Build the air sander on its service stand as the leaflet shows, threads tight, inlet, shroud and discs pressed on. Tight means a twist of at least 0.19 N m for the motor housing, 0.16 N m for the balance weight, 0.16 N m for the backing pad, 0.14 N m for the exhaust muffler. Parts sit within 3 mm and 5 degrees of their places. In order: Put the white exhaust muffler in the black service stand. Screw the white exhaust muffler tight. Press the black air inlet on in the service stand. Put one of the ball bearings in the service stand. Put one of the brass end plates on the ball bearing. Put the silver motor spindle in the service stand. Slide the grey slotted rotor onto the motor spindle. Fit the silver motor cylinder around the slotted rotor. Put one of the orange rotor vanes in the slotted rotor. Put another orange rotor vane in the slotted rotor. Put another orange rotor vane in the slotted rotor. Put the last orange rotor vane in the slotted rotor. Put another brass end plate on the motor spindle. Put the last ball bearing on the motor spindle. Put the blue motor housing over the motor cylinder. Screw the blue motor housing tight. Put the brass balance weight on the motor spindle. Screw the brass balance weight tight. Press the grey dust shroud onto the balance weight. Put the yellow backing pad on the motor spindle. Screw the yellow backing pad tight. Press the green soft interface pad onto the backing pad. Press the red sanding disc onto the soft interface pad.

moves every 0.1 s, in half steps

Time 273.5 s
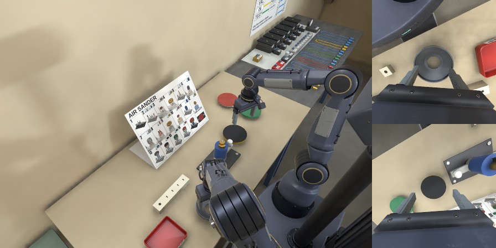C546 R566705457500600500417500444095e623618411 L521729364500600500407500463077e523618305

R549514557500436500507
R545514552502442500500
R542514546502448500505
R536510537500456500500
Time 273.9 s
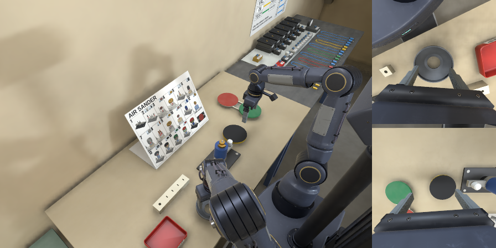C546 R575708468500600500447500415107e623619413 L521729364500600500407500463077e523618305

R526506527500464500500
R521504520502472500500
R513502516502482500500
R508500509
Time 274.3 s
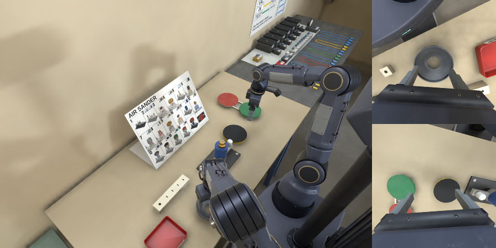C546 R579709472500600500462500407107e623619415 L521729364500600500407500463077e523618305

R502498502500498500500
R502498498
hold
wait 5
R499498496
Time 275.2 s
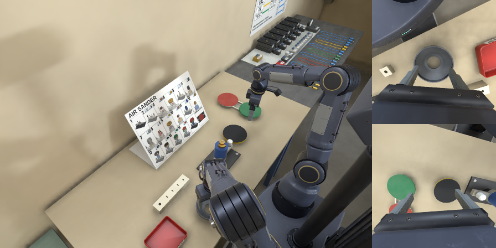C546 R579709473500600500463500407107e623619415 L521729364500600500407500463077e523618305

hold
hold
hold
L504514497
L505530495
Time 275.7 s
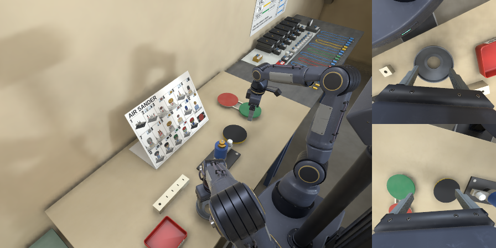C546 R579709472500600500463500407107e623619415 L521730364500600500407500463077e523619305

L505532495
L501524496500500500516
L501512496
L500506498
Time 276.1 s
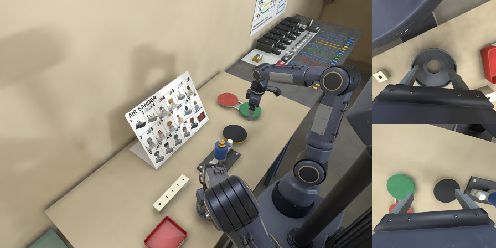C546 R579709472500600500463500407107e623619415 L522735363501600500407500463077e521619309

hold
hold
hold
hold
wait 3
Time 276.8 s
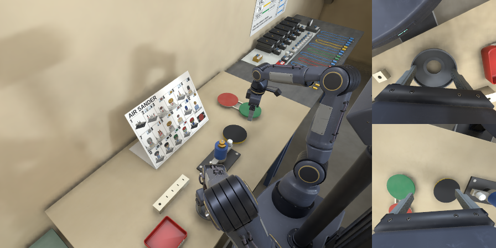C546 R579709472500600500463500407107e623619415 L522735363501600500407500463089e521620310

L502472498
L504444497
L504424497
L502416502
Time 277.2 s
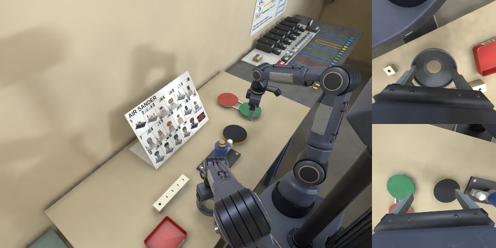C546 R579709472500600500463500407107e623619415 L522723363500600500407500463089e525618301

L504416520
L509420541
L516434566
L522444585
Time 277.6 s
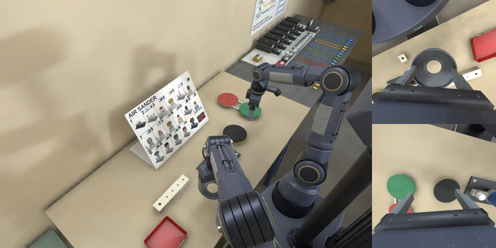C546 R579709472500600500463500407107e623619415 L524707374500600500407500463089e527617300

L525450591
L523448591
L525448589
L525448589
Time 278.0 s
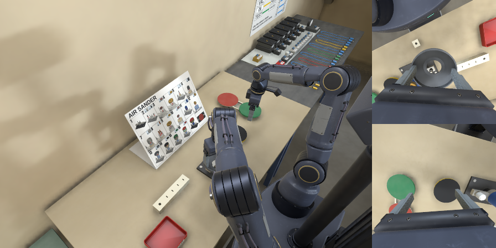C546 R579709472500600500463500407107e623619415 L529696394500600499407500463089e525619316

L523446591
L523446591502502500500
L520450588
L519460582
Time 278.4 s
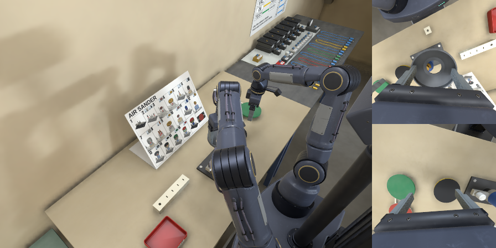C546 R579709472500600500463500407107e623619415 L534686411501600500407501463089e526622333

L516490566
L511522545
L505542523
L501548506
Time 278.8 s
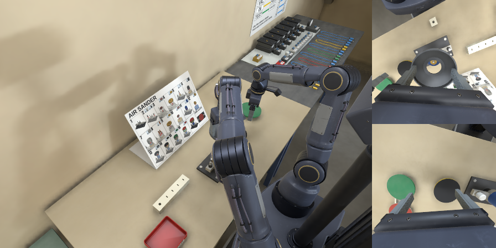C546 R579709472500600500463500407107e623619415 L536690422501600500407500463089e528627344

L500548498
L501540496
L502528498
L502518498
